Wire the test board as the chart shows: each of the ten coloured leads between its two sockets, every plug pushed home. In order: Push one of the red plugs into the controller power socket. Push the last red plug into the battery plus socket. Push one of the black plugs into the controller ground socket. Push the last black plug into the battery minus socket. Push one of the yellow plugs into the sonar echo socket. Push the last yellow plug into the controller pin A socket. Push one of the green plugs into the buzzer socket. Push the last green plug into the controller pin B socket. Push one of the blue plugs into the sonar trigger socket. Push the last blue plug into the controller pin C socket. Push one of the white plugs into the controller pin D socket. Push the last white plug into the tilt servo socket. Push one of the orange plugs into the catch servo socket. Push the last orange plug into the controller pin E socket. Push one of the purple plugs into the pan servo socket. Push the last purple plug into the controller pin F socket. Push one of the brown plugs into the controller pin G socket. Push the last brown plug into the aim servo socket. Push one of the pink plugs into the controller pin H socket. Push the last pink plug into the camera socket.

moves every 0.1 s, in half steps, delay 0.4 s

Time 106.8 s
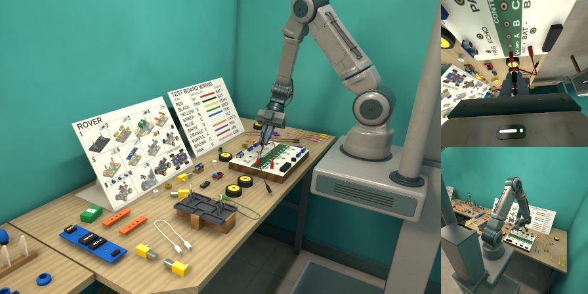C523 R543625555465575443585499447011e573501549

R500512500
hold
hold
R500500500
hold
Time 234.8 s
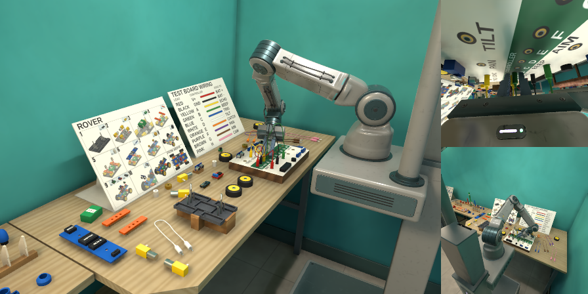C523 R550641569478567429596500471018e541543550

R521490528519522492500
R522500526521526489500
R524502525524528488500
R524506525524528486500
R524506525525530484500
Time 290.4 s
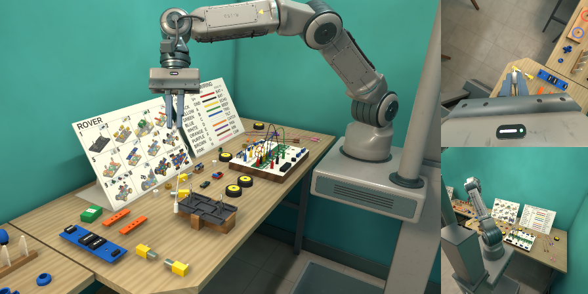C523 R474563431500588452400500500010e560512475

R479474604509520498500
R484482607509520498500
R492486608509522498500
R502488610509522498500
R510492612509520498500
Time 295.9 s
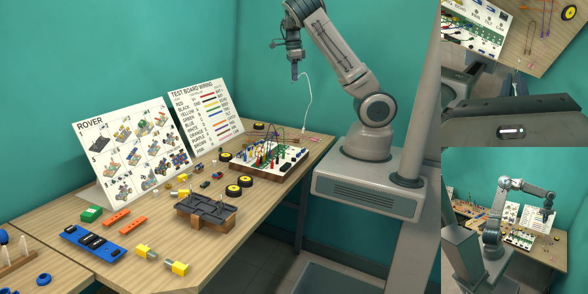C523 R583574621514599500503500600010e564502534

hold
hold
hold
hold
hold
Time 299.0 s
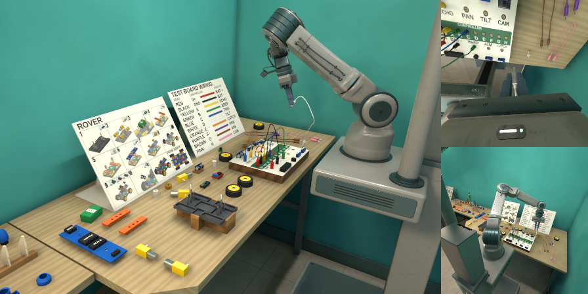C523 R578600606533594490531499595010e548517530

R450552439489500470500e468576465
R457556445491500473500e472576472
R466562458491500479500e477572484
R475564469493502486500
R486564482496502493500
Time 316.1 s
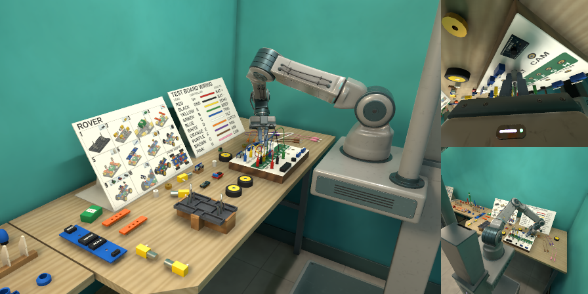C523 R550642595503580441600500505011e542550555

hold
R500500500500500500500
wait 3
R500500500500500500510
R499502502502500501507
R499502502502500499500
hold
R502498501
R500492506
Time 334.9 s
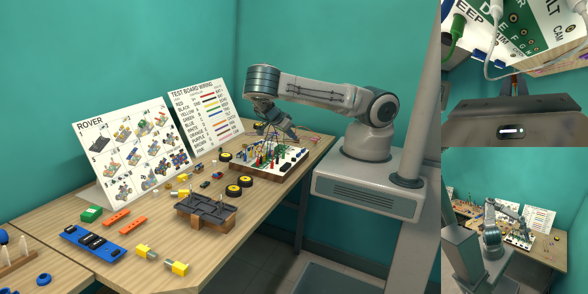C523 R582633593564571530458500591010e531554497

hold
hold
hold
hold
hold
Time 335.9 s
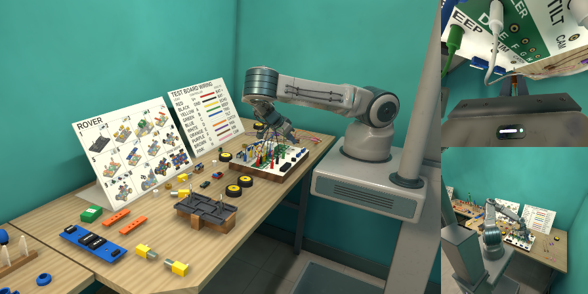C523 R582636593564571530457500591010e531556498

R498512499
R500512500
R500512500
R502510501
R499510502
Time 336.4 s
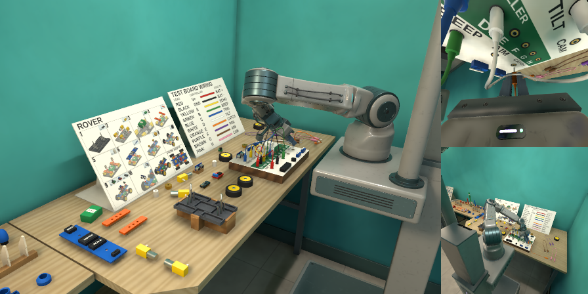C523 R581638593564571530457500591010e530557498

hold
R499506502
hold
hold
R499502502
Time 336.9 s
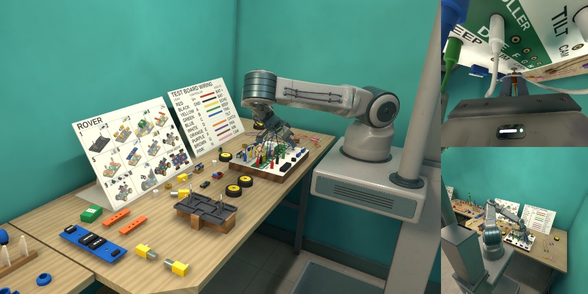C523 R582641593564571530458500591010e530558499

R499506502
R499510502
R499512502
R499514502
R499516502
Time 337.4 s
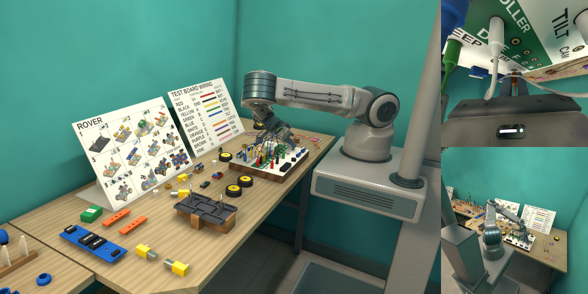C523 R582641593564571530458500591010e530559499

R499516502
R499510502
hold
R499506502
R499504502
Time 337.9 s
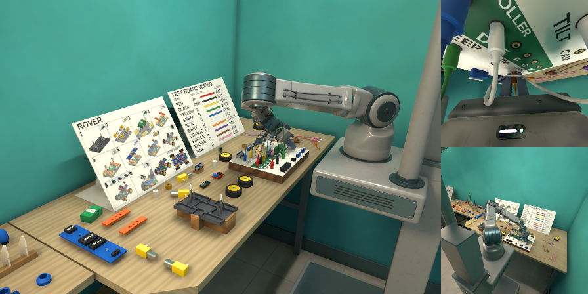C523 R581643593564571530458500591010e530560499

hold
hold
R500500500500500500500
hold
hold
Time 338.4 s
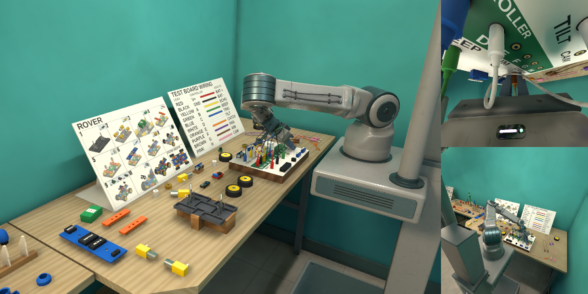C523 R581643593564571530458500591010e530560499

hold
R500500500500500500510
R500500500500500500508
hold
R494496498
R488488497501500502500
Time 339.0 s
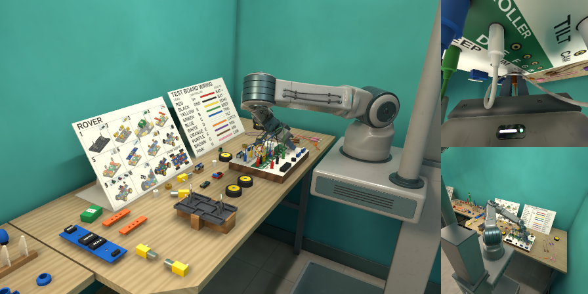C523 R581643593564571530458500591015e530560499

R477474492
R471460486
R469446486
R474436487498504501503
R485432496496510507500
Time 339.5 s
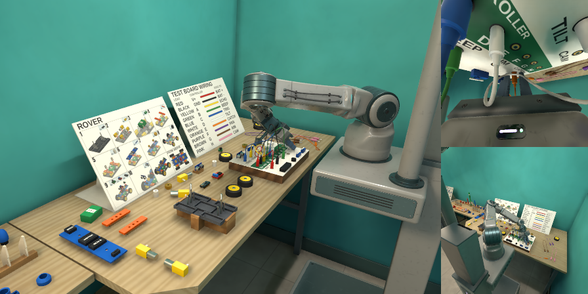C523 R580641593564571530458499591018e530558497

R497432503495518511500
R510436509494524515500
R515442512495528519500
R519444515494532521500e515442554
R519444515494532523500e517446554
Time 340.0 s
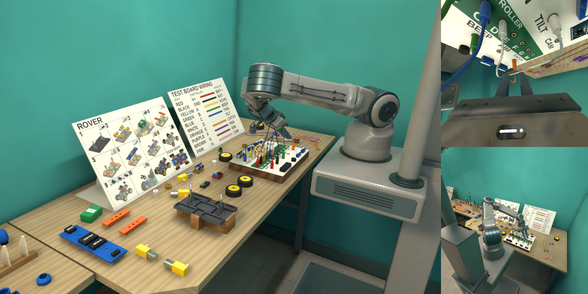C523 R574626590562574526462499592021e533547494

R519444515496532524500e522444551
R519444515498532522500
R519444515500532523500
R518444517500532523500
R518444517502532523500
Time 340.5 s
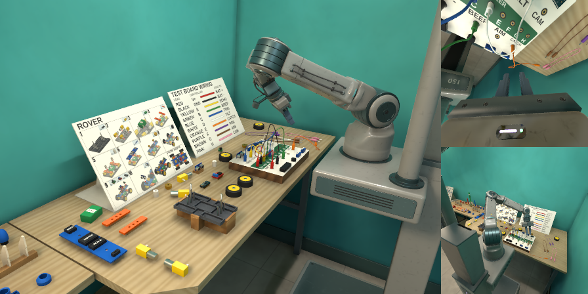C523 R577613593554584509484500599021e537535505

R518446517502532523500
R520448518505532522500
R523454521506532522500
R528464526508532523500e526472536
R533476531508532523500e526476542
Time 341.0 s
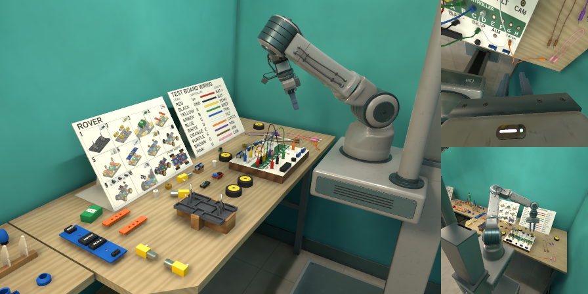C523 R582598597536593496512499599021e544521516

R538488535509532521500
R543496540511532520500
R547500541511532520500
R545502541513532520500
R542508538516532519500
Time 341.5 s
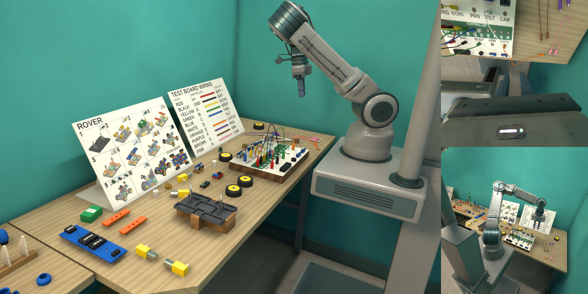C523 R588587603515599494540499592021e552512525

R538516535516532517500e519496536
R530528529516532517500e512502532
R525540523517532515500
R520550518519532513500
R517556515519532513500
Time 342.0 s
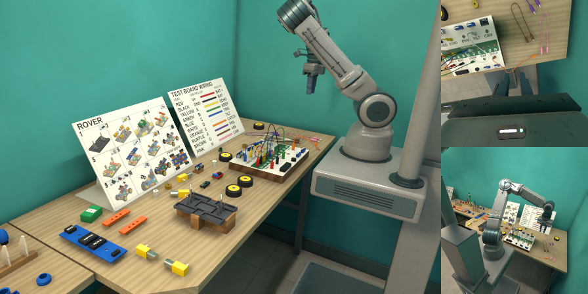C523 R600587613497600503564500577021e560507537

R515558514521532514500
R515558514522532512500e500510523
R515558514522532510500e494518523
R515560514523532508500e491524527
R515560514523532506500e487530527
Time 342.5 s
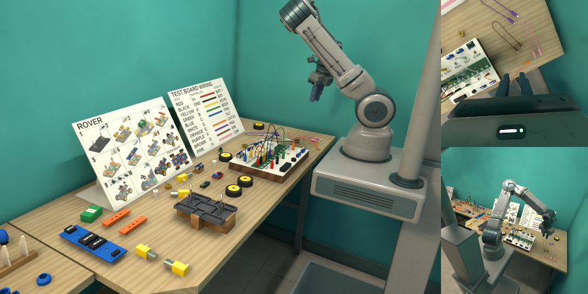C523 R606598619486597521583500556021e562508544

R517558515523532506500e478542529
R515558514524532504500e467558531
R517558515524532504500e457572528
R517556515524532502500e451584522
R517556515524532502500e450596518
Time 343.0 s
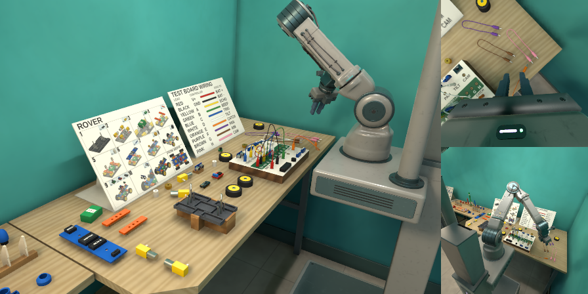C523 R610613623487589543595500530021e561512551

R515556514523532500500
R517558515523530498500
R514560516519526497500
R512560516515520498500
R507552512511514499500
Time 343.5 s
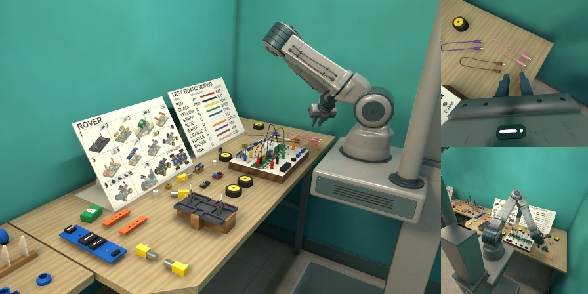C523 R614628627499579562600500502021e551531557

R506544510
R502530507
R501516504
R499506502
hold
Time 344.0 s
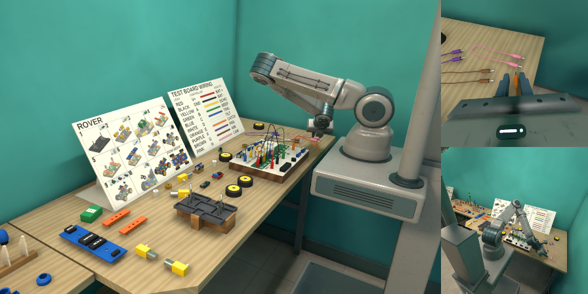C523 R617643631514569571598500481021e542555558

hold
R500502500500502500500
R501506498500504500500
R501512498500504500500
R502512501
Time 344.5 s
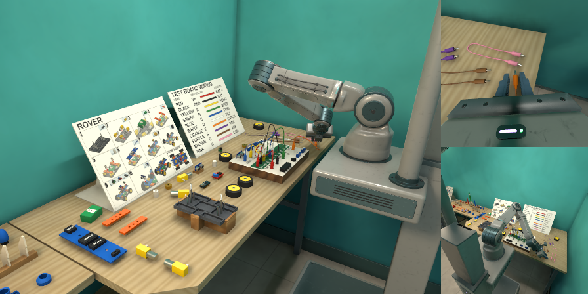C523 R617648632514568572598500481021e541560559

R500512500
R500512500
R500512500
R500512500
R500510500
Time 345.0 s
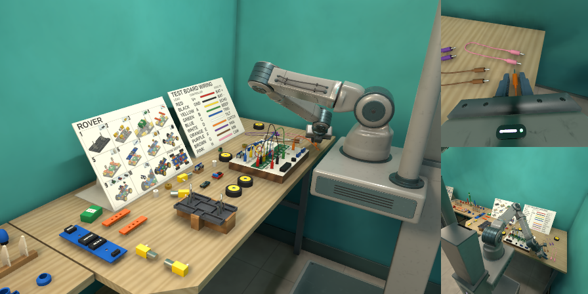C523 R617649631516568572598500478021e541562559

R500510500
R500500500
hold
hold
hold
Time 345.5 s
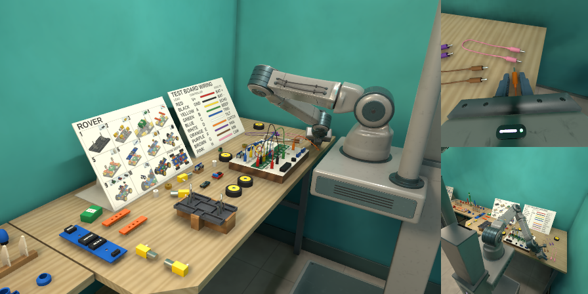C523 R617652631516568572598500478021e541565559

hold
hold
R500500500500500500479
hold
hold
hold
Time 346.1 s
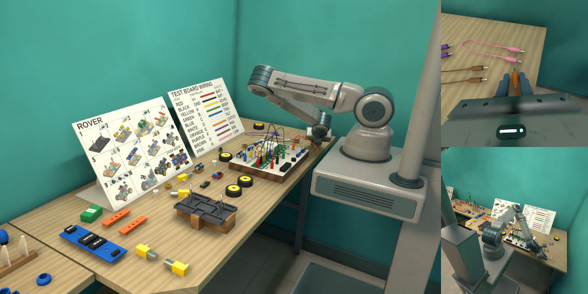C523 R617652631516568572598500478021e541564559

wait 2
R500496500
R500486500
R499474498498498501500
R493460496491498502500
R487452494482498504500
R482450491474500505500
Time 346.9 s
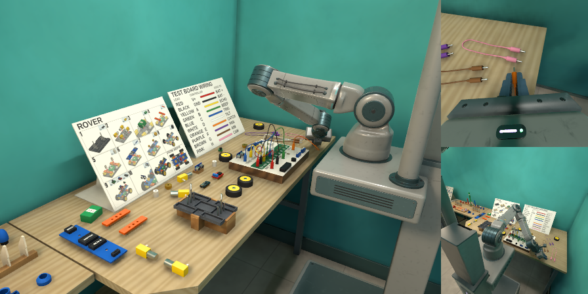C523 R617652631516568572598500478010e541564559

R479452486465500507500
R477456486461502508500
R476460488463502509500
R482468491469502506500
R486476492476500506500e613406511
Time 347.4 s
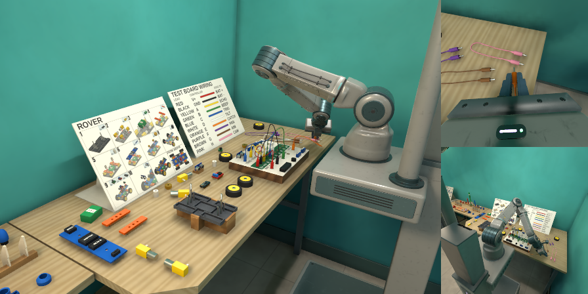C523 R615642630513576564598500480010e546544559

R486480496482500506500e595434509
R486480496484500506500e562458500
R479476494478500506500e500492485
R471472486467502508500e448520478
R464472480459504506500e438530484
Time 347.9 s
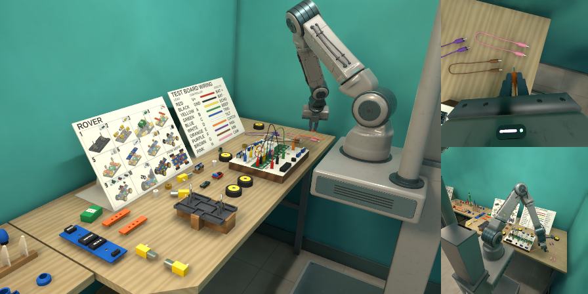C523 R610633627509591540598500478010e573509562

R462472480459504508500e456528495
R462474480459502508500
R458474481458502510500
R456474480458502510500
R456476480460502510500
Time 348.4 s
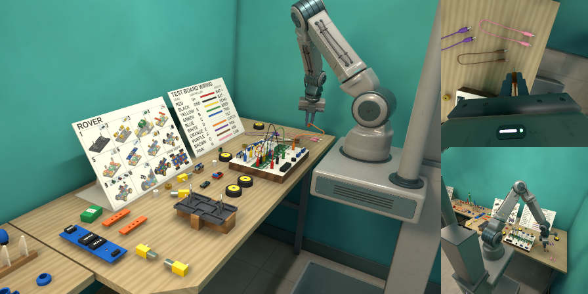C523 R604626625503598518597501477010e573507559

R454478479460502512500
R452480479460504512500
R448488476460504512500
R444498471460504512500
R438512467462504511500
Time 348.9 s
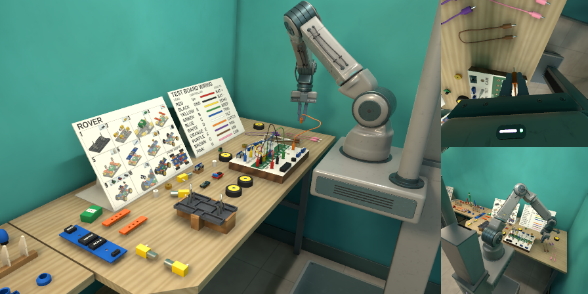C523 R593620620496598483597499476010e569513562

R435522464464504511500
R438538461468504510500
R446552461475504508500
R456558453484502506500
R463558443
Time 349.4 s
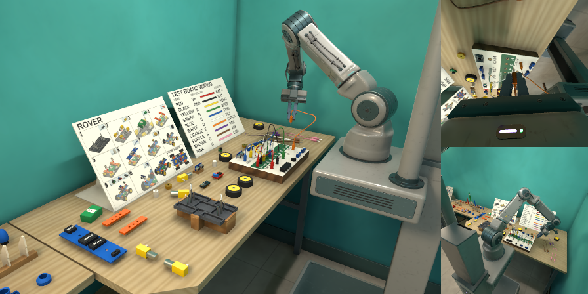C523 R580618613486586450596500473010e569520570

R469546430
R473530423500500500500
R479516432
R485510448
R492508469
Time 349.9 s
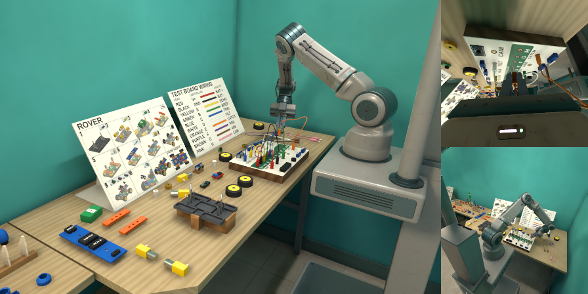C523 R566632600480574435596500471010e563530572

R496508484
hold
hold
hold
hold
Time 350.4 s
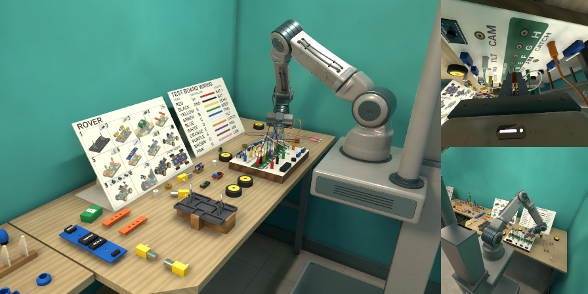C523 R562635586480574435596500471010e560527567

R499504502
R499508504
R499510504
R499508502
R500510500
R500512500
R500512500
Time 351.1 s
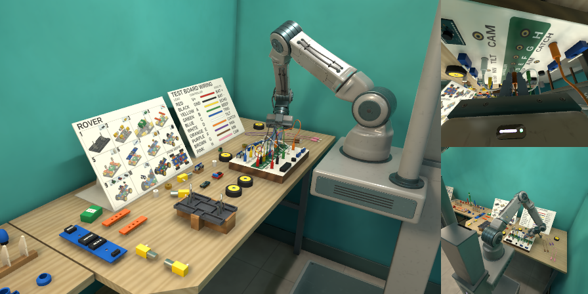C523 R561637586480574435596500471010e560528567

R501510498
R500512500
R500510500
R500508500
hold
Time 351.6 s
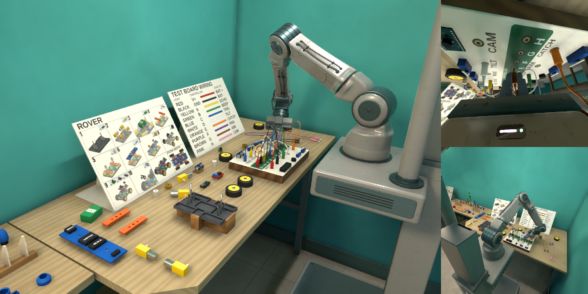C523 R561639586480573435596500471010e560530569

hold
R500504500
R500508500
R500510500
R500514500
R500516500
R500518500
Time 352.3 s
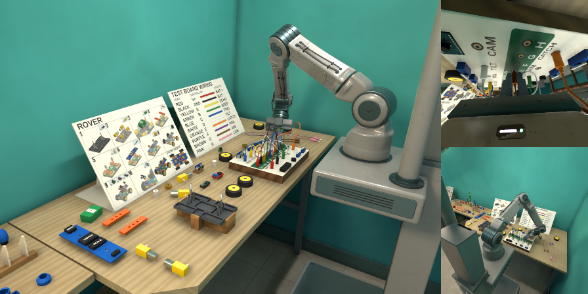C523 R561641586480573435596500471010e559531569

R500514500
hold
hold
R500510500
R500508500
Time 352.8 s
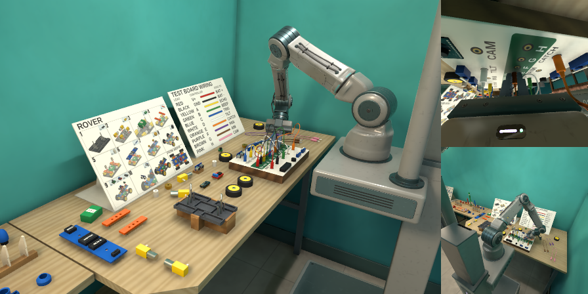C523 R561642586480573434596500471010e559532570

hold
R500506500
hold
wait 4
R500506500502500499510
R501504502502500499508
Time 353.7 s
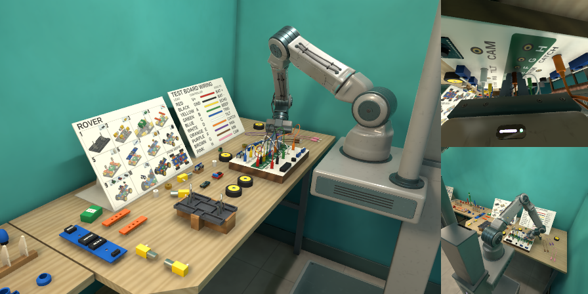C523 R561642586480573434596500471010e559532570

R502496507
R505484514
R506470522
R510458532500502500500
R510450540504504499500
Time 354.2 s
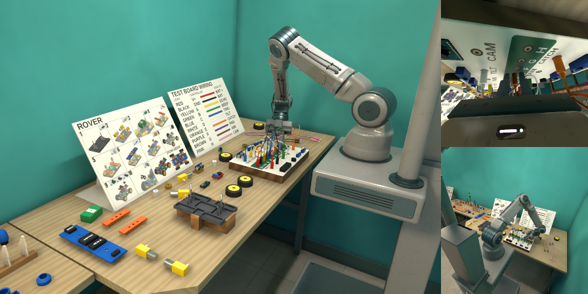C523 R561643587481573435596500471018e559533570

R511450544509508496504
R508454541516514494500
R508462541521520491500
R506466541525524490500
R507470545528524487500
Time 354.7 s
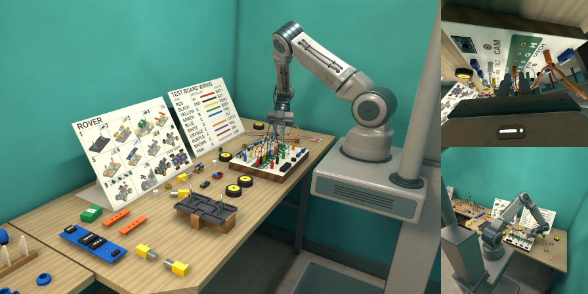C523 R563633594480575437595500469018e562528570

R506478547529526485500
R506486549527526484500
R507492552527526482500
R508496554526526480500
R508500554526526480500
